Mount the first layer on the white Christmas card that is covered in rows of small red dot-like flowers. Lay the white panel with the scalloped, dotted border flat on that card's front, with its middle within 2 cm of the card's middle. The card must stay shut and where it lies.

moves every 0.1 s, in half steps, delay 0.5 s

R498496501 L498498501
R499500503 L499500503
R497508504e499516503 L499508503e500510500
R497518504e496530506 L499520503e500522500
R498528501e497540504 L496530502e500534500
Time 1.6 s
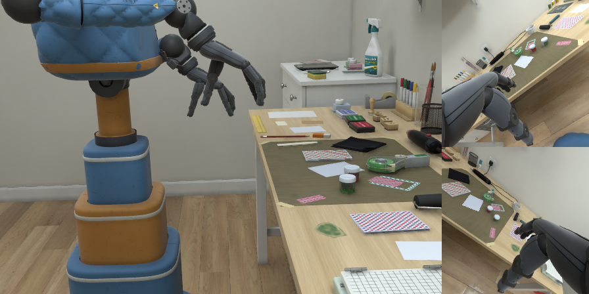C515 R499555537500600500600500501096t517487622i529606624m506607625r482607621e402498512 L485581633500600500400500499096t517513622i529394624m506393625r482393621e426540704

R498536501e498546505 L498536501e502540499
R498546501e498550505 L499546503e500542500
R499550503e499550507 L499550503e500542500
R497544504e498548505 L496546502e500542500
R497538504e499546503 L496540502e502542499
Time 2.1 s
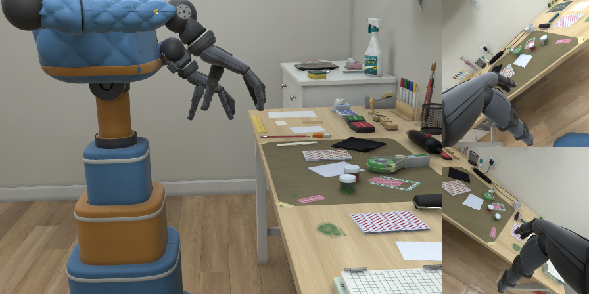C515 R499558537500600500600500501096t517487622i529606624m506607625r482607621e402501512 L485584633500600500400500499096t517513622i529394623m506393625r482393621e426542704

R496536502e499544503 L498538501e502542499
R498538501e499544503 L499538503e502542499
R498540501e501544502 L498540501e502542499
R499538503e501544502 L498538501e502542499
R499538503e501544502 L499538503e502542499
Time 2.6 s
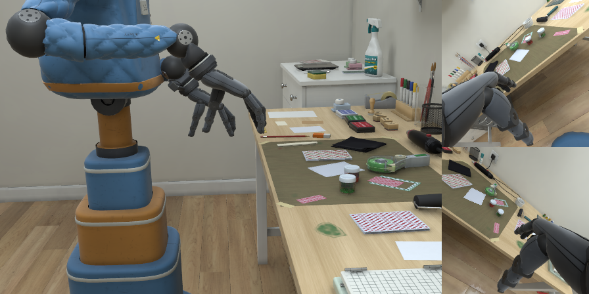C515 R499571537500600500600500501096t517487622i529606624m506607625r482607621e401514514 L484597633500600500400500499096t517513622i529394623m506393625r482393621e426553704

R498540501e500544504 L499540503e502542499
R496538502e499542503 L498540501e502542499
R497536504e499542503 L498538501e502542499
R498538501e502544504 L498538501e505542502
R498538501e502544504 L496538502e512542506
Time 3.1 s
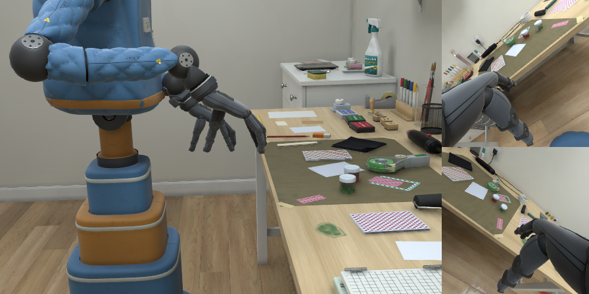C515 R499583537500600500600500501096t517487622i529606624m506607625r482607621e401526515 L484608633500600500400500499096t517513622i529394623m506393625r482393621e426565704

R499538503e500544504 L498538501e519542506
R497538504e500544504 L498540501e520542508
R498540501e500544504 L499540503e516542506
R498540501e500544504 L499540503e516542506
R498536501e500544504 L498538501e524540508
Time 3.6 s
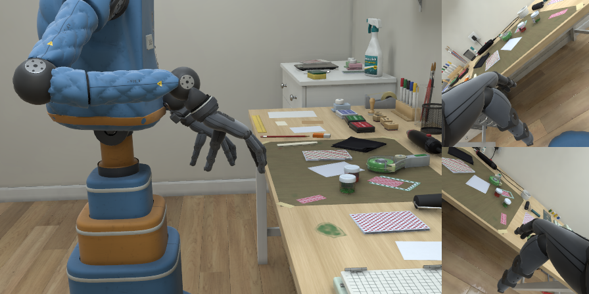C515 R499594537500600500600500501096t517487622i529606624m506607625r482607621e401538516 L484620633500600500400500499096t517513622i529394623m506393625r482393621e426576705

R498530501e500542504 L498532501e526540507
R499520503e499536503 L499522503e517538503
R497510504e499524503 L498510501e507524501
Re499510503
L498498501
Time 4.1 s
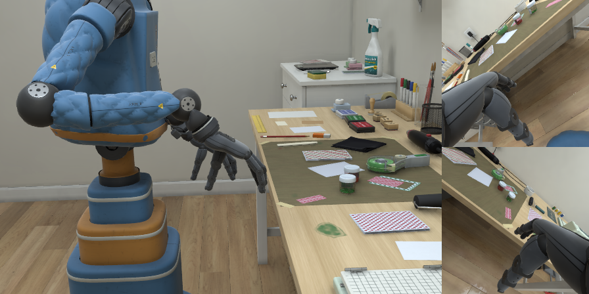C515 R499606537500600500600500501096t517487622i529606624m506607625r482607621e400550517 L484631633500600500400500499096t517513622i529394623m506393625r482393621e431588707

R498498501
hold
hold
R524476526500496500500t500504501i500496501m500496500r500496500
R551456551500494500500t500507502i499493501m500492500r501490500
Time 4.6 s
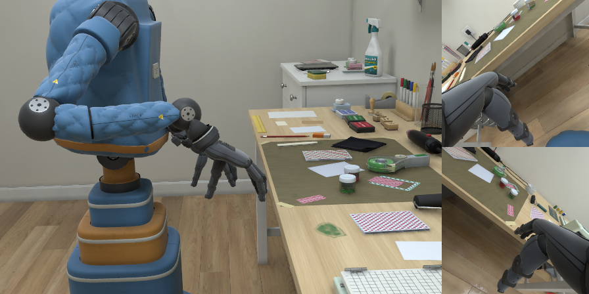C515 R499610537500600500600500501096t517487622i529606624m506607625r482607621e400558518 L484635633500600500400500499096t517513622i529394623m506393625r482393621e435595708

R566448563499492498500t500510501i499492501m500488500r501488500
R568454567500490500500i499492500m500488500r501489500
R570468571500490500500t500505500m500495500r500495500
R573484573500492500500t500505500i500495500m500495500r500495500e604540527
R576492574502492499500t500506500i500495500m500495500r500495500e600552547
R579494575501492497500i499495500
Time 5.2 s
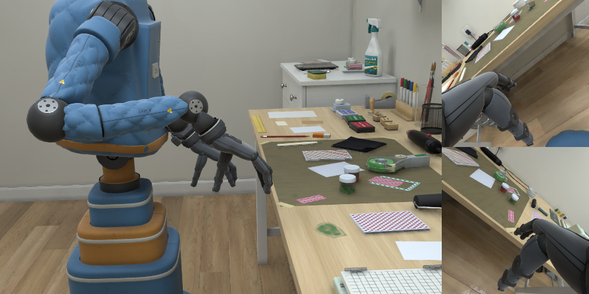C515 R505605542500600500600500503095t517491623i529602625m506603625r482602621e407558516 L484635633500600500400500499096t517513622i529394623m506393625r482393621e435595708

R578496578501492497500t500505500i500495500m500495500r500495500
R579496580501492497500t500505500i500495500m500495500r500495500
R578496578499490498500t500505500i500495500m500495500r500495500
R577498576499490498500t500505500i500495500m500495500r500495500
R577498576501492497500t500505500i500495500m500495500r500496500
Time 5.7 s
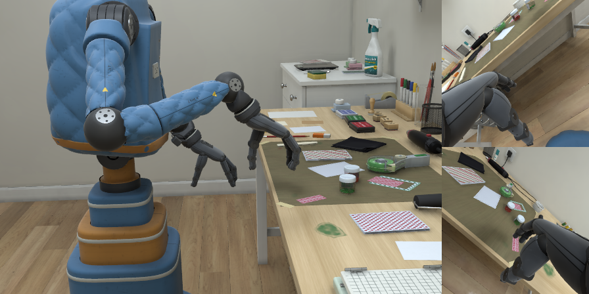C515 R525599561499600500599501511074t517501624i528592625m506591625r484590621e435566519 L484636633500600500400500499096t517513622i529394623m506393625r482393621e435595708

R577498576501492497500t500505500i500495500m500495500r500495500
R576500574501490497500t500504500i500495500m500495500r500495500
R572504572499488498500t500506500i499493500m500493500r501493500
R571516568499486498500t500511500i500495500m500495500
R567532565501486497500i500495500m500495500r500495500
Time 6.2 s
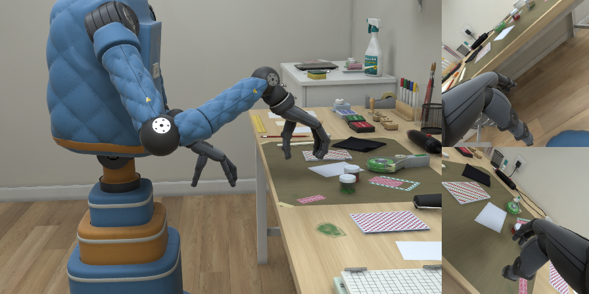C515 R547599581499600500598501520059t517508624i527584625m506583625r484583621e460573537 L485636633500600500400500499096t517513622i529394623m506393625r482393621e435595708

R560548560502486499500t500504500i500495500m500495500r500496500
R551552551502486499500t500503500
R529534528501490497500t500507498i500495499m500497499r500498500
R507512510t500501500i500499500m500499500
Rt500504499i500497499m500498499
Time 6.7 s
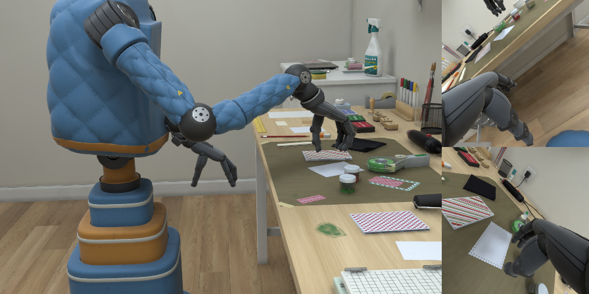C515 R568601601499600499595501530042t517517624i526575625m506575625r485575621e480570556 L484636633500600500400500499096t517513622i529394623m506393625r482393621e435595708

Rt501510498i499493499m500496499
Rt500498500i500501500m500501500
Rt499496501i500503501m500502501
R497496499
hold
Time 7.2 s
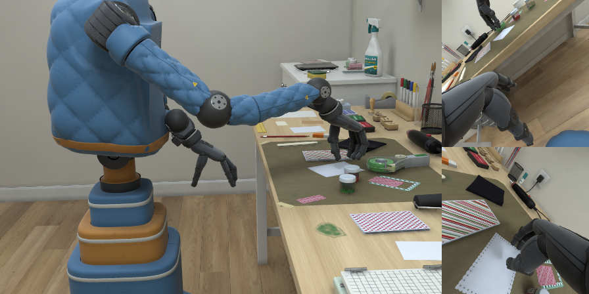C515 R579611612500600499592501539027t517526623i526569624m506569624r485570621e488566568 L485636633500600500400500499096t517513622i529394623m506393625r482393621e435595708

hold
hold
R496516500
R496534500
R496536502
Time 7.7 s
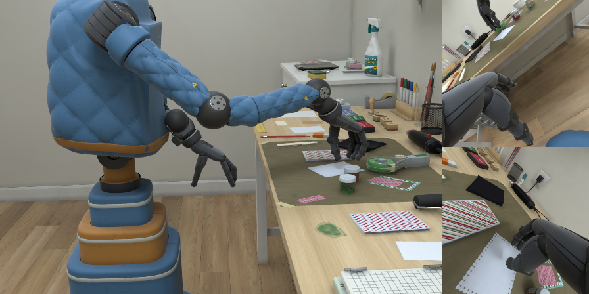C515 R579611611500600500592500539029t517524623i526570625m506570625r485570621e487566568 L484636633500600500400500499096t517513622i529394623m506393625r482393621e435595708

R497524504
R496512502
hold
hold
R479504493t501499500
R456504488
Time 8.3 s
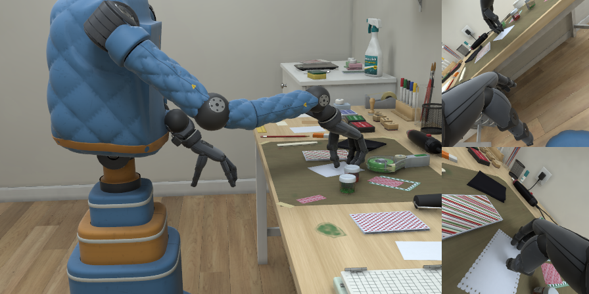C515 R579617611500600500592500539029t517524623i526570625m506570625r485570621e486568569 L484636633500600500400500499096t517513622i529394623m506393625r482393621e435595708

R438502481
R425504478
R414504475t500499501i500499500
R407504474
R405504473t500498501
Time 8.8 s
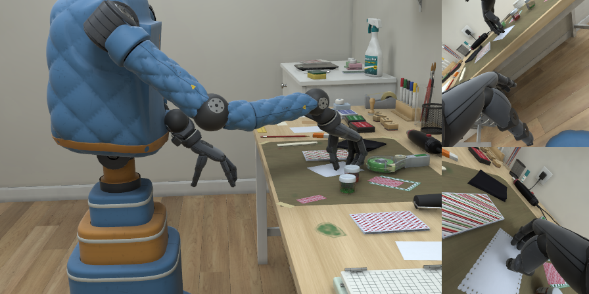C515 R578618611501600500592499539029t516524623i526570625m506570625r485570621e485569569 L484636633500600500400500499096t517513622i529394623m506393625r482393621e435595708

R406504472
R412504474t500496501
R418504477
R431504482
R447502486t500496500
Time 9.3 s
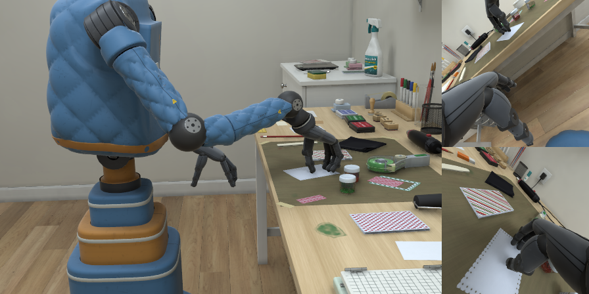C515 R556618605501600500592499539028t517525624i526570625m506570625r485570621e466579552 L484636633500600500400500499096t517513622i529394623m506393625r482393621e435595708

R470492492
R483482497502500499500t499495500i500502500m500502500r500502500
R472474498506500486500t500498500i500503500
R452474497509500473500m500503500r500503500
R442480490514500469500t500498500i500504500m500504500r500504500e406492457
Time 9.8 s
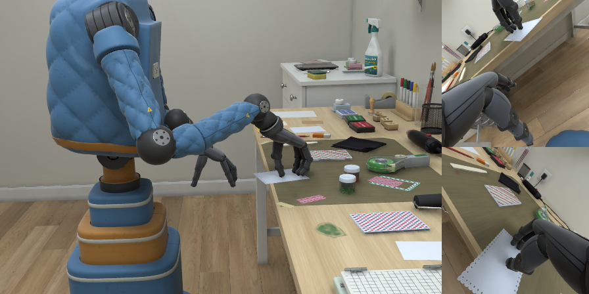C515 R537617600501600500592499539029t517524624i526570625m506570625r485570621e453581543 L484636633500600500400500499096t517513622i529394623m506393625r482393621e435595708

R443486483515500466500e399484458
R447492479515500466500
R450498480515500466500
R453508481515500466500
R456518482513500467500
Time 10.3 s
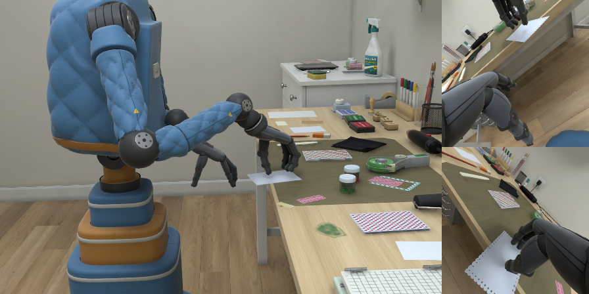C515 R528613598510599504592489539036t517520624i526572625m506572625r485572621e443581537 L485636633500600500400500499096t517513622i529394623m506393625r482393621e435595708

R467524487513500467500
R479526493515500466500
R485526496515502466500
R490526498513502467500t500502500i500498500m500498500r500498500
R496522500513500467500
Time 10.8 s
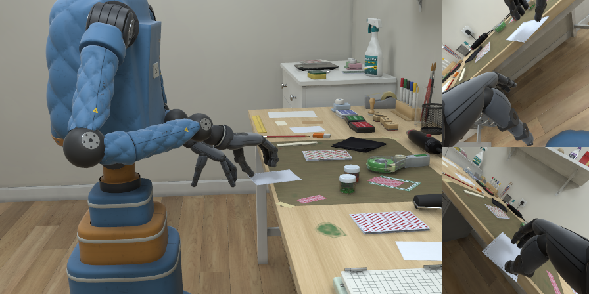C515 R516612593540590517583456535040t517518624i526575625m506575625r485576621e414577530 L484636633500600500400500499096t517513622i529394623m506393625r482393621e435595708

R502516504513500467500t500505500i500497500m500497500r500497500
R510510506515500466500t500505499m500499500r500496500
R515508508515500466500t501513497i499494499m500497499r501494500
R518504509513500467500t500504500i500495500m500495500
R519502511512500470500t500502500i500495500r500496500
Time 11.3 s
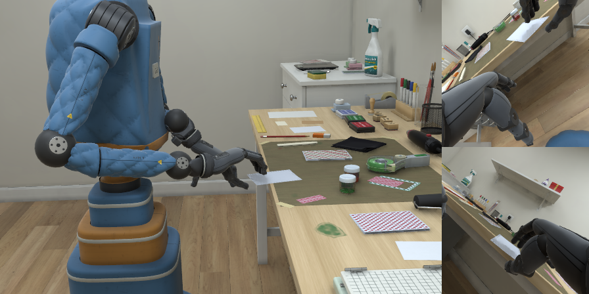C515 R511619591568568528563426526039t517519624i526574625m506574625r485575621e396582547 L484636633500600500400500499096t517513622i529394623m506393625r482393621e435595708

R511500508509500482500m500496500
Rt501508498i500495499m500498499
R498496501t502520494i499489497m500495498
Rt500500501i500499500m500499500
R498498501498502501500t500503500i500497500m500497500
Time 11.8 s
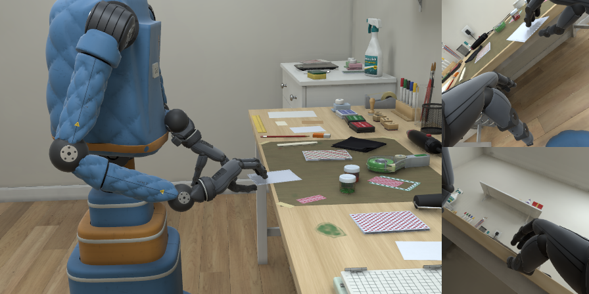C515 R515621593584542535539409517024t517529622i525568624m506571624r485569621e401588558 L484636633500600500400500499096t517513622i529394623m506393625r482393621e435595708

R495498504498510501500t499488504i501507502m500501502
R494498510500518500500m500501501
R493496512500522500500t499493501
R494496512499520498500
R496498506499512498500
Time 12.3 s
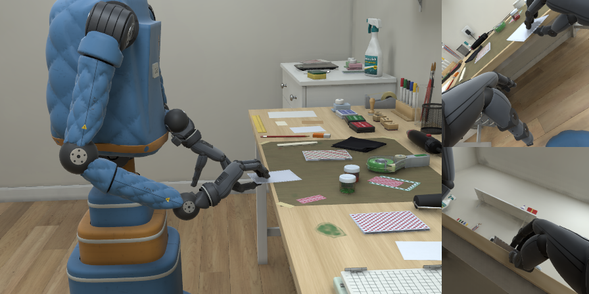C515 R516621594587534536531406513006t518540620i525560623m506565623r486567621e404590561 L484636633500600500400500499096t517513622i529394623m506393625r482393621e435595708

R497498504500504500500
hold
Rt500503500i500497500m500497500r500497500
Rt500505500i499495500m500494500r500495500
Ri499494500r500495500
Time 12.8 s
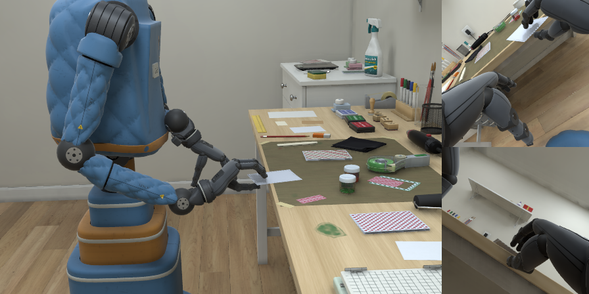C515 R516621595591534523533406509022t517528624i525566625m506566625r486567621e400591571 L484636633500600500400500499096t517513622i529394623m506393625r482393621e435595708

Rt500504500i499494500m500494500r500494500
Rt500504500i499494500m500494500r500495500
Rt500504500i499494500m500494500r500494500
Rt500504500i499494499m500494499r501494500
Rt500504500i499493499m500494499r501494500
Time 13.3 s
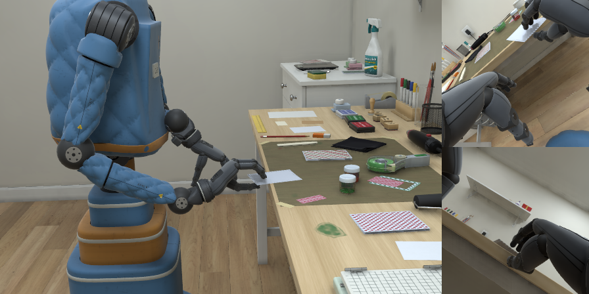C515 R515621595591534521533406508018t517530623i525564625m506563625r486564621e399591573 L484636633500600500400500499096t517513622i529394623m506393625r482393621e435595708

R500492500t500504500i499494500m500494500r501494500
R504464503t500505500m500495500r501494500
R508434503t500506500i500495499m500495500
R508420503m500496499
R508426503t501508497i500495498m500496498
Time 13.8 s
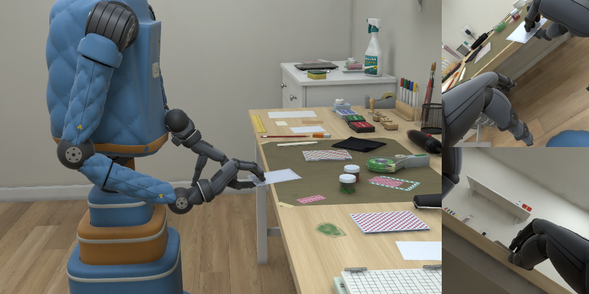C515 R515621595591534521533406508002t517536623i524555625m506554625r487556621e399591573 L484636633500600500400500499096t517513622i529394623m506393625r482393621e435595708

R504454503t501510497i499494498m500495498
hold
R498496501m500496498
hold
hold
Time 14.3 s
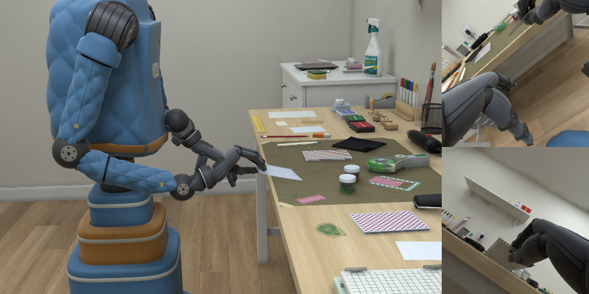C515 R517610596591535522534406508000t516537625i524552625m506550626r487548621e396589571 L484636633500600500400500499096t517513622i529394623m506393625r482393621e435595708

hold
hold
R520480473501502502500
R541462442499502503500
R553450426498502505500
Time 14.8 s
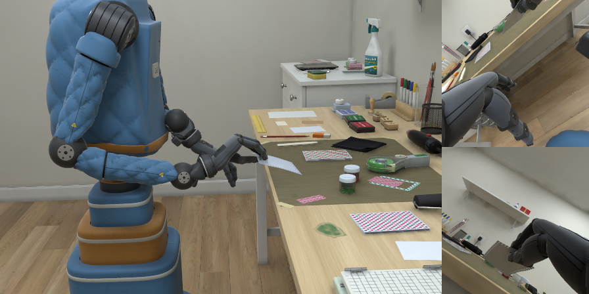C515 R518604596591534522534406508000t516537625i524551625m506549626r487548621e395589571 L484636633500600500400500499096t517513622i529394623m506393625r482393621e435595708

R556450419499504507500
R557456417498504505500
R558464414498504505500
R560474413499504507500
R562482412499504507500
R562486412498504505500
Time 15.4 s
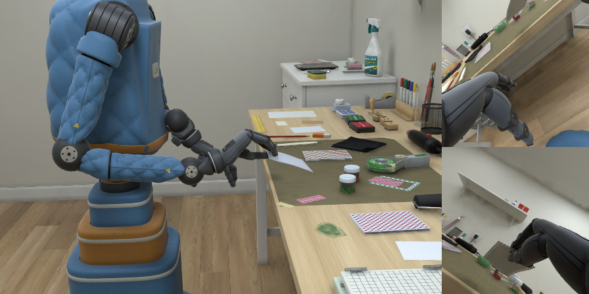C515 R526598585591537520536407508000t516537625i524551625m506550626r487548621e400589562 L484636633500600500400500499096t517513622i529394623m506393625r482393621e435595708

R561488410498504505500
R562490412498504505500
R562492412499504507500
R559498416499504507500
R558504418497506508500
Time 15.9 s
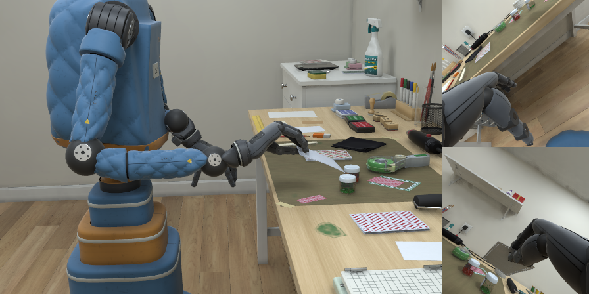C515 R542590561589543517542410508000t516537625i524551625m506550626r487548621e415586544 L484636633500600500400500499096t517513622i529394623m506393625r482393621e435595708

R557518421498506510500
R556530422497506512500
R548534430497506512500
R539528443498506510500
R520516468
